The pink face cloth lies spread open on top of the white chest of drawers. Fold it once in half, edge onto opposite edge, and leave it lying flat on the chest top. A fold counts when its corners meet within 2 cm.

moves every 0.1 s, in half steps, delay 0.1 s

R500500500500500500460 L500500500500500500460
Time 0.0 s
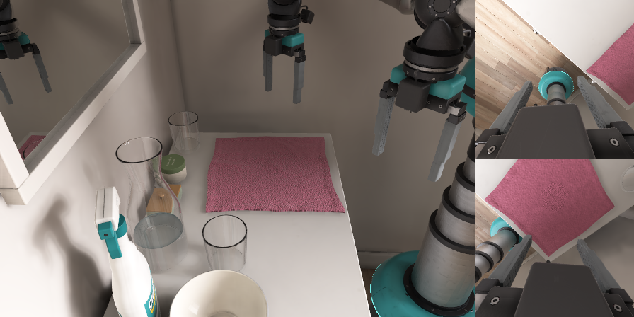C536 R521603451500600501435499576080e557542508 L560590364500600500435500576080e618541333

R510506506501508498460 L496506514500510504460
R526514515500520496460 L489518538498526508460
R543524525501526494462 L481534563498536511463
R555536533501528494500 L476550579497538512500
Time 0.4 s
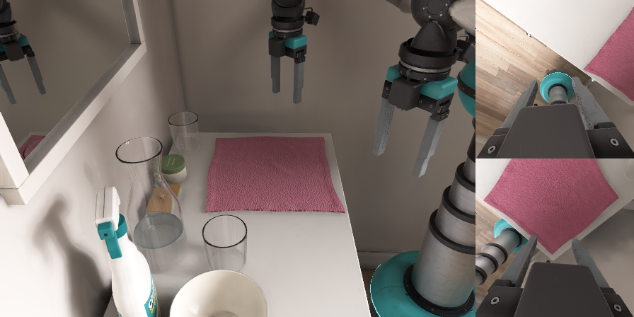C536 R526606454503600501444500583052e561537510 L558594371495600500447498585051e616543335

R561546534501530494500 L476562583497538512500
R559550535501530494500 L478568580497538512500
R555554533502528492500 L479574576499538513500
R553558529502528492500 L478578573499538513500
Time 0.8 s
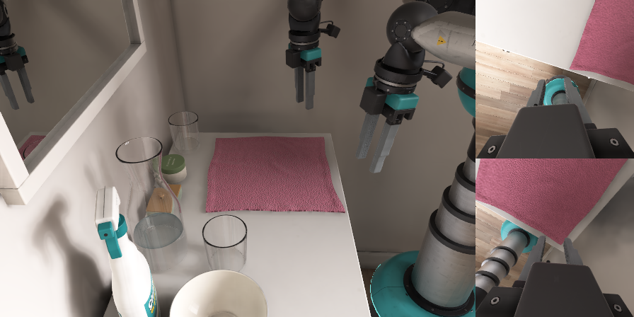C536 R538615461507600501461501592032e567530512 L553607386488599500471496596032e610548340

R547562526502530492500e506494501 L479582567497538512500e475540530
R541568524501530494500e499500502 L482586562497540512500e478542529
R534572520501528494500 L484592551499538513500e487550522
R528576516501528494500 L487596541498538515500e491554520
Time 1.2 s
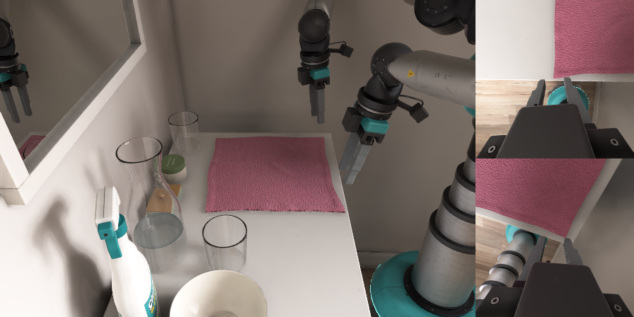C536 R548631467513599500485502599032e568529513 L549627402478597504503497600032e603561348

R517570510501528494500 L492588530498538515500
R509554505502528492500 L496568519497538512500
R503532502503522495500 L497540505499528509500
R500514500 L500518500500512504500
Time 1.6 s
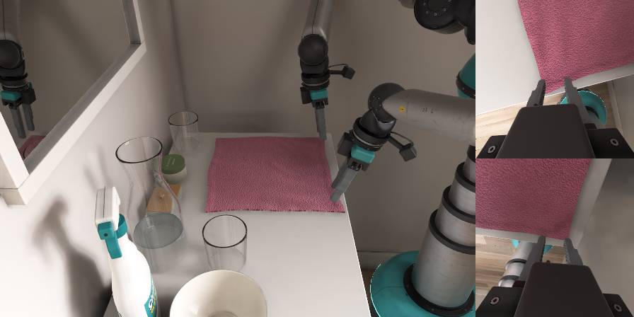C536 R551643469518598499504500600032e564536512 L547642406471595509529500596032e603569349

hold
hold
L501500498500500500500
R500502500 L499502497
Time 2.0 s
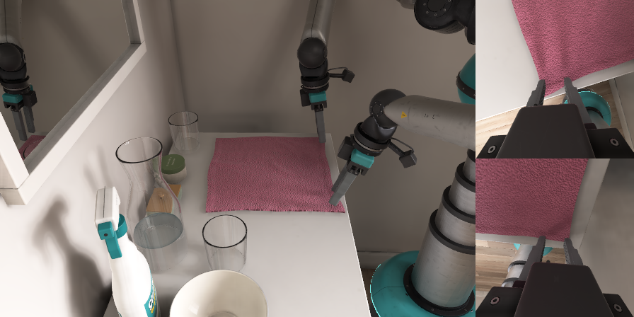C536 R551643469517598499505500600032e563537512 L548643406471595509530500595032e604569349

R501504503 L498506496
R500508504 L496510495
R498508503 L496510495
R499508502 L497510498
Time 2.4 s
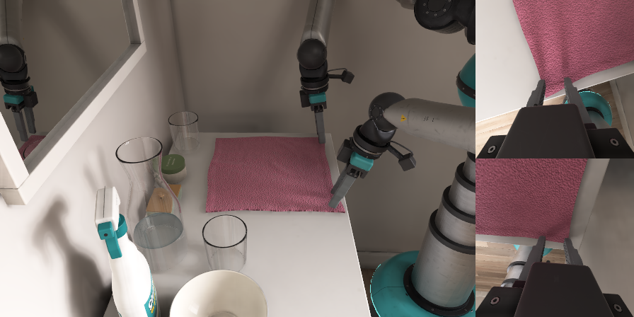C536 R551645469517598499505500600032e563537512 L547645405471595509530500595032e604570349

R500510500 L498510499
R500512500 L500512500
R498512499 L500512500
R498512499 L500512500
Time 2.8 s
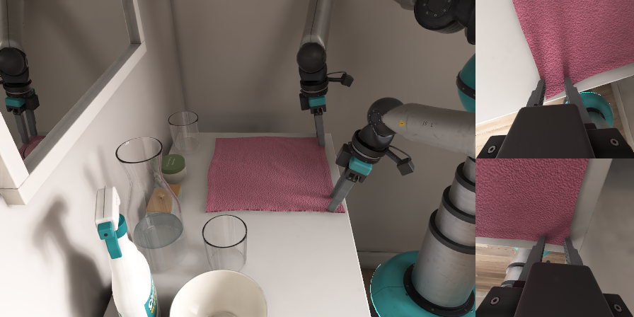C536 R551647469517598499505500600032e562539512 L547647405470595509530500595032e604572349

R500498500 L500500500
hold
hold
hold
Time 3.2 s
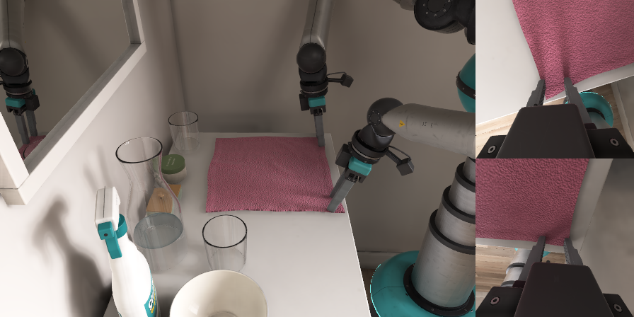C536 R551647469517598499505500600032e562539512 L547647405471595509530500595032e604572349

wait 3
R500502500
R500506500
R500508500
R500508500
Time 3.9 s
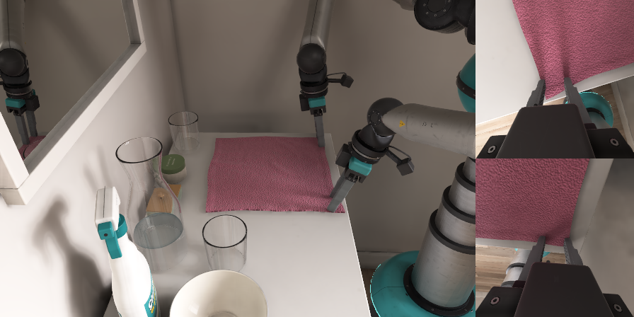C536 R551647469517598499505500600032e562540512 L547647405471595509530500595032e604572349

R500500500 L500500500
hold
hold
hold
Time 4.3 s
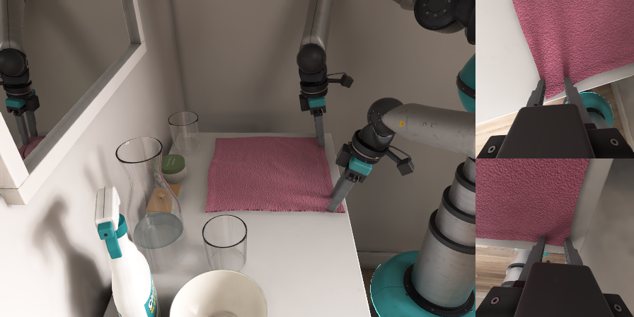C536 R551647469517598499505500600032e562539512 L547647405471595509530500595032e604572349

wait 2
R500504500 L500504500
R498506499500500500495 L500506500500500500495
R499506497 L501506503
R500506496500500500495 L499506506500500500495
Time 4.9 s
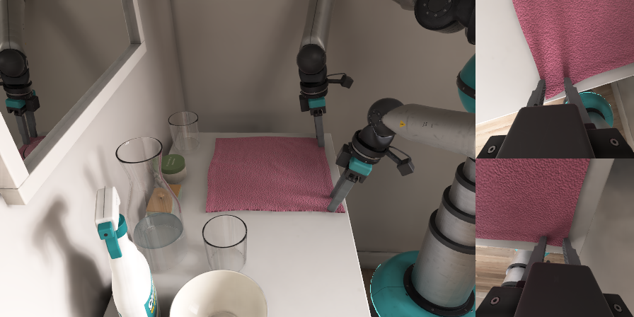C536 R551647469517599499505500600027e562540512 L547647405470595510530500595028e604572349

R500506493 L499504506500500500495
R500506493500500500495 L500504507
R501506491 L500504507498500499495
R501506491498500499495 L500504507
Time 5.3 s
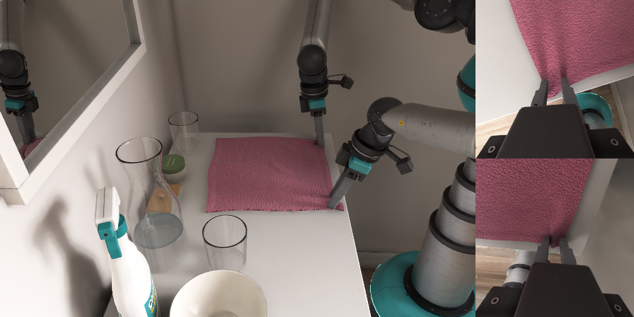C536 R551647468517599500505500600018e561541512 L547647407470595509530500595018e603572350

R501506491 L499504506500500500495
R501506494500500500496 L499504506
R501506494 L500504504500500500496
R502506497498500499497
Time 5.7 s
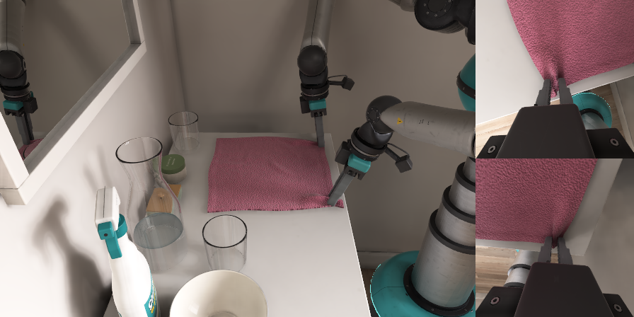C536 R551647467517599500505500600010e561542512 L547647408470595509530500595009e603572351

R501506498 L499504502500500500497
R500506500501500498497
hold
hold
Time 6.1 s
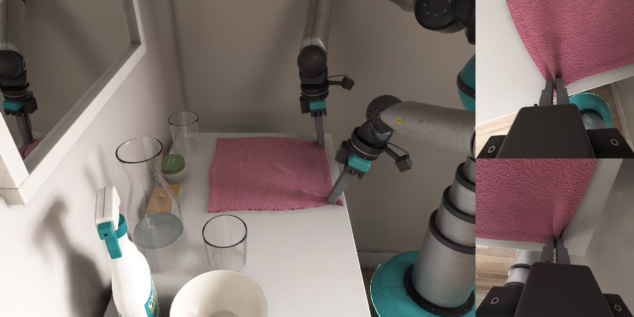C536 R551647467517599500505500600004e561542512 L547647408470595510530500595005e603572351

R507490500498500492500 L505488499501500503497
R516474500498500485500 L513472498501500505500
R529458498499500483505 L527456497502500508500
R543452498499498483500 L541452497502500508505
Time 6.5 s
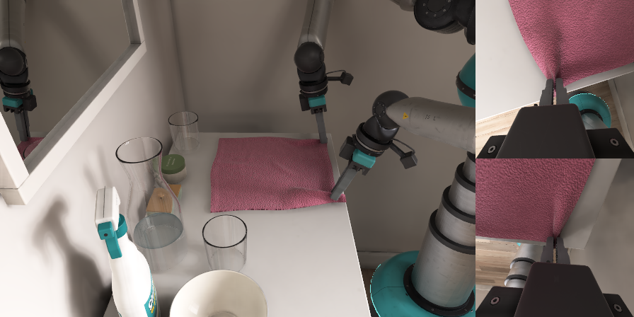C536 R554642466525597498505500600004e562539512 L550641408467594510530500595004e605570347

R555456498499498483500 L551456496503500506500
R558464497498500480500 L556466496503500506500
R550476497498500480500 L549478496501500505500
R538486499499500483500 L536486498501500505500e515492483
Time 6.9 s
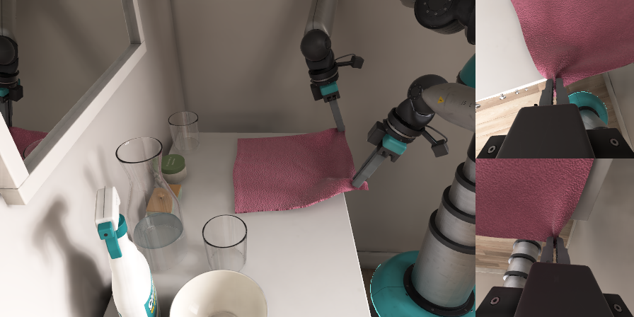C536 R565634466538592497505501600004e565534512 L561634407462592512530500595005e610567340

R519494500500500488500 L519494500e509494489
Le503498495
L500502500500500500500
R500500500
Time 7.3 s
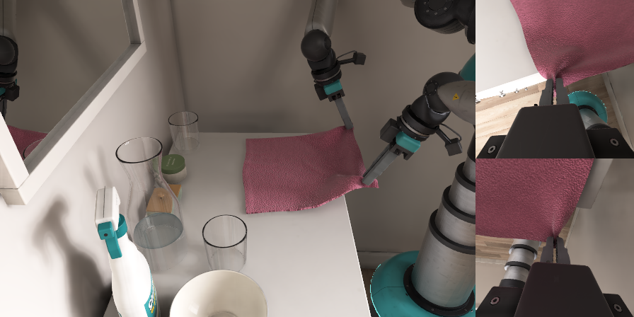C536 R568633466543590497505501600004e565534512 L564633407461591513530500595005e611566338

hold
hold
R483490501502500508500 L487490499501502505500
R464478502501500517500 L470478499502502508500
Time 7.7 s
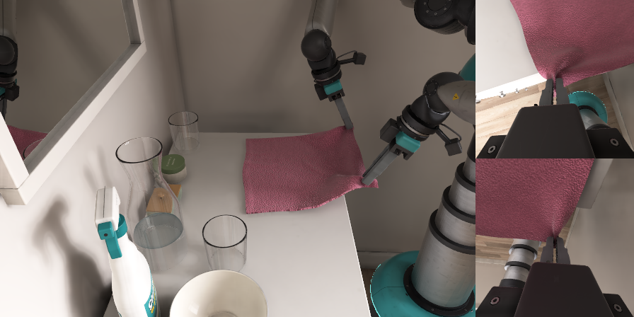C536 R567633466542591497505501600004e565534512 L563633407460591513530500595005e611566338

R444474500502500520500 L453474498503500511500
R430478500502500520500 L440476499503500511500
R421486500500500519500 L432484501504500509500
R418492500500500519500 L430492500504500509500
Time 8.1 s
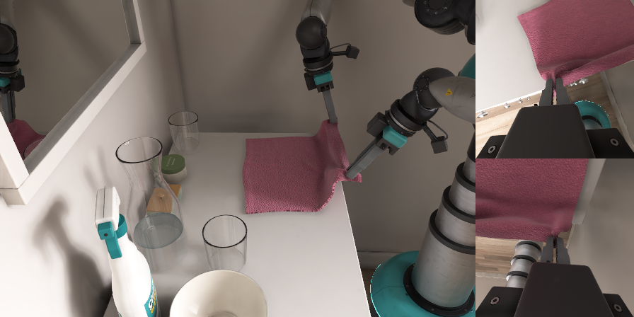C536 R552628466527596498505500600004e567531513 L550627407453587515531500595005e610565340

R418500500502500520500 L430502500503500511500
R420508502502502520500 L433508500503500511500e486512520
R418514500501502522500 L433516500503500511500e485510521
R424518499501500522500 L437518500503500511500e488518521
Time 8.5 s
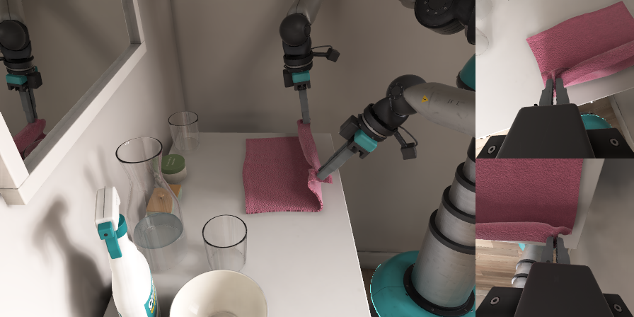C536 R535629466513599499506500600004e564536512 L535629407447583517531500595005e606567344

R440518499502500520500 L447518499503500511500e493522517
R458514501502500520500 L463514499503500511500
R477508500 L482508499
R494504499500500504500 L496502500501500503500
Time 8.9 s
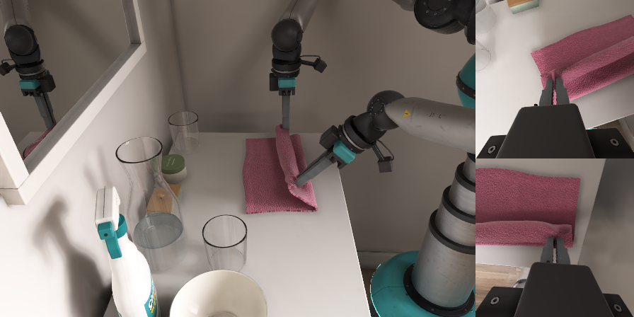C536 R525632466501600500505500600004e562539511 L527632407441579519531500595005e605570347

hold
R502500501
hold
hold
R497500501 L496500500
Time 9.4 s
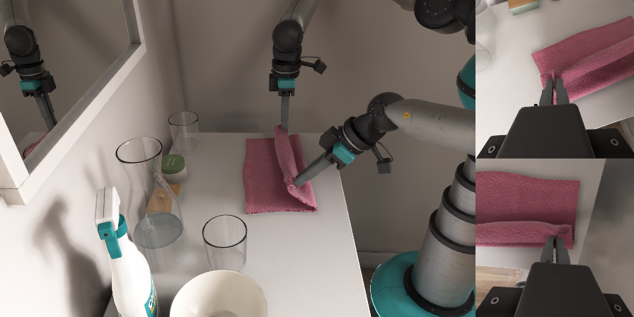C536 R525632466500600500505500600004e562539511 L527632407441579519531500595005e605571347

R482500503 L482500503
R469504505 L469502505500498500500
R475524504 L476522505
R487544502 L489542503
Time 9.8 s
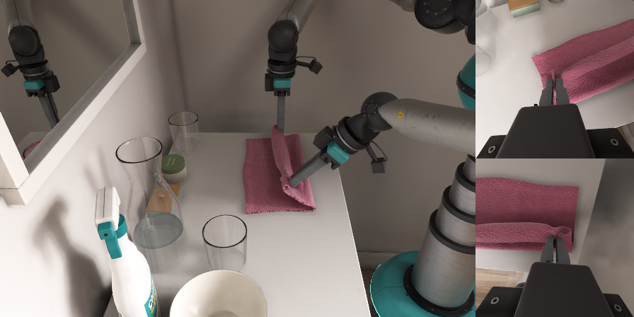C536 R521633466500600500505500600004e560542511 L523633407441579518530500595005e603572350

R496548500 L497546498500500500500
R497538501 L497538501
R497520501 L497520501
R500508500 L500508500
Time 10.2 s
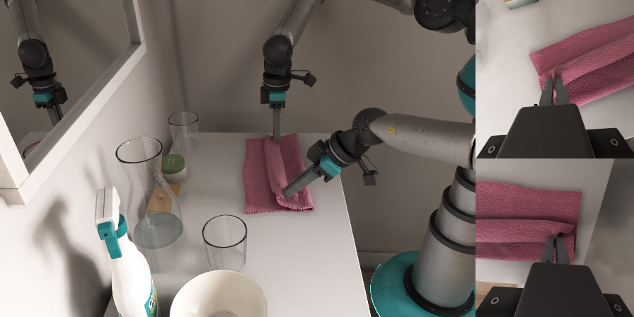C536 R520642466500600500505500600004e558548510 L522642408441579518530500595005e604577352

L501500498
hold
R500500500500500500518 L500500500500500500518
hold
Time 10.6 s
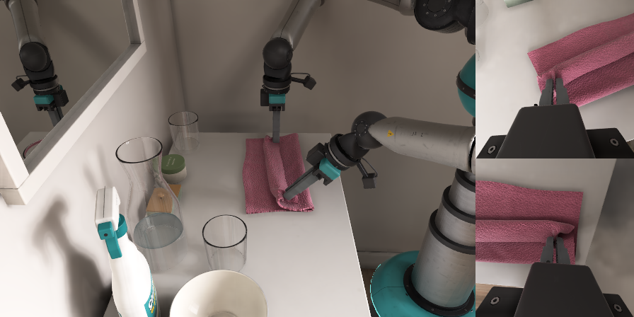C536 R520643466500600500505500600006e558548510 L522642407441579518530500595005e604577352

hold
hold
R497500501 L497500501
R481504500 L478500501
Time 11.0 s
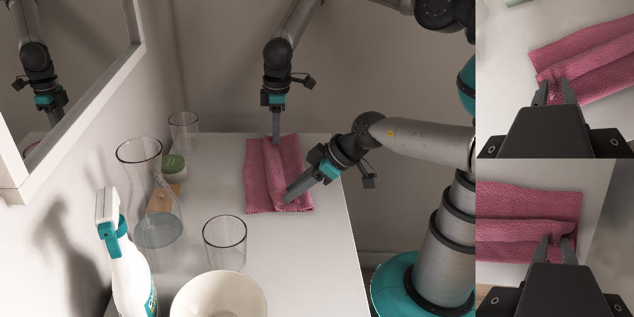C536 R520643466500600500505500600022e558548510 L522642407441579518530500595023e604577352

R462506501 L460500502
R448506502500498500500 L447500503
R445500502 L447498503
R450490503500500500500 L451490504
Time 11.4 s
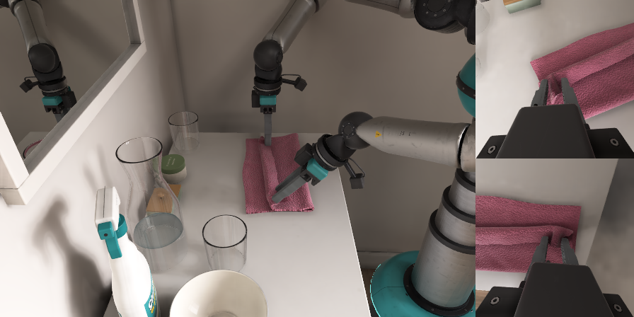C536 R511644467500600500505500600022e555556509 L513642408441579518530500595023e599577360

R460478502500500500510 L460480502500500500510
R478460501 L477460500e488472512
R496438500502500501525 L494438499500500500526e495458488
R519420500 L517420499e504450465
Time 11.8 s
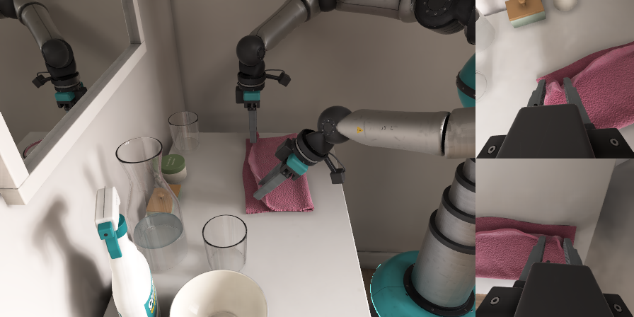C536 R504639467500600500505500600032e554558508 L506637408441579519530500595033e597574364

R535410500 L534410497e509444454
R549412499 L546412497
R550422497 L549424496
R533456499 L532456498
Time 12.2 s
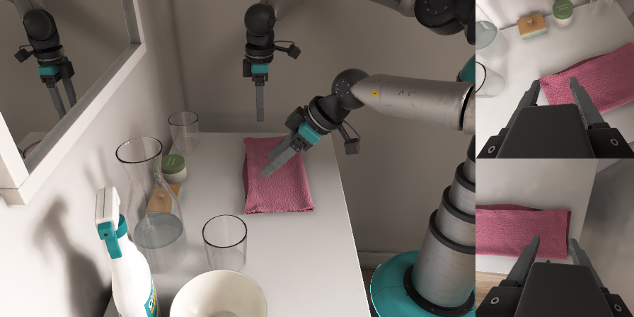C536 R512618467500600501505499600052e561541512 L513617408441579519530500595052e600560353

hold
hold
L500502500
hold
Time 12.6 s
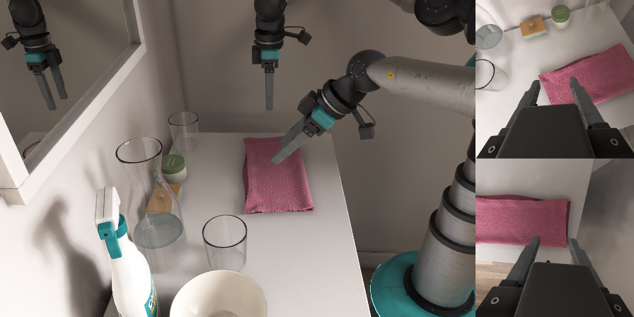C536 R515615467500600501505499600052e562540512 L516613408441579519530500595052e600559352

hold
hold
hold
hold
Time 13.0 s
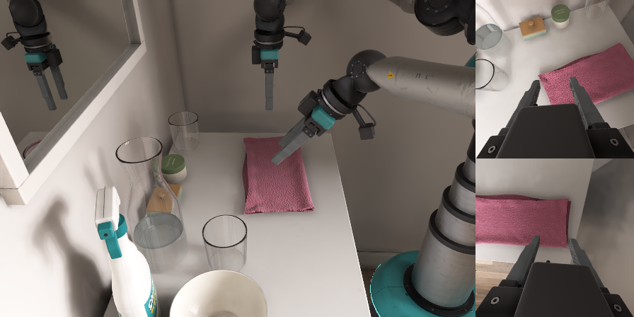C536 R515615467500600501505499600052e562540512 L516613407441579519530500595052e601559352

hold
hold
hold
hold
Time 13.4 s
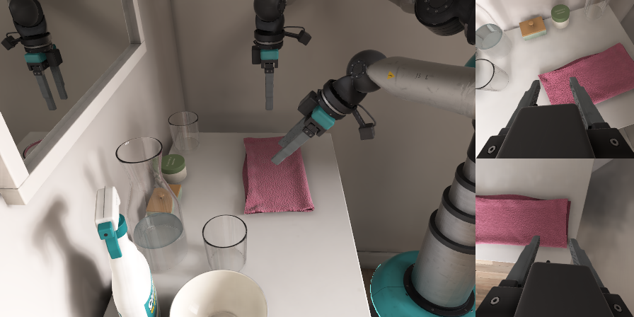C536 R515615467500600501505499600052e562540512 L516613407441579519530500595052e601559352

done
